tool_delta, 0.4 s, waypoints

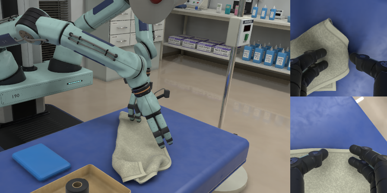R 97 510 929, 45 89 -6, 13 -13 -98, 45, tips 0 -35 176, 15 33 178, -15 34 178. L 9 543 1182, -4 99 -12, 34 12 93, 49, tips 0 36 176, 15 -35 178, -15 -36 178. Camera 569, 2 36 93, 100 -7 0

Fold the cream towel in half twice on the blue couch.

R499501501500500500499t500500500i500500500m500500500 L500501506501500500504t500504502i500500501m500500500
